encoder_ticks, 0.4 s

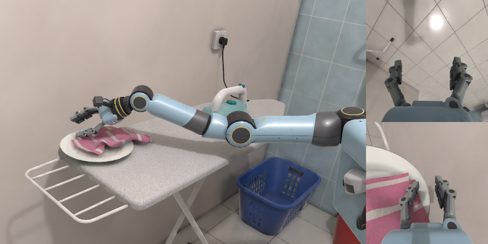R joints 86 6 31 0 -49 132, 906 -325 923, 84 -9 -54, 34 -68 64, 40. L joints 28 0 95 0 -113 0, 501 241 588, -1 0 -100, 0 100 0, 104. Torso joints 243. Camera 704 738 1426, -11 -91 -39, -99 7 12
3021,2112,2398,2048,1488,3546,40,2361,2048,3126,2048,767,2048,104,243

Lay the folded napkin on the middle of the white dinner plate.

3023,2110,2386,2058,1511,3533,40,2362,2047,3125,2047,767,2048,104,243
